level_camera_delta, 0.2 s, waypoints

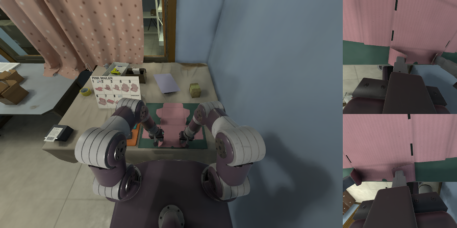R 83 837 339, -24 97 0, 97 24 -2, 0. L -79 816 344, 24 97 0, 97 -24 -2, 0. Base. Head 0 54. Camera 1621, 0 81 58, 100 0 0

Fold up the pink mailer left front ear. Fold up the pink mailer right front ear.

R515475499500500498500 L484477501500500500500 B500500500 E500499
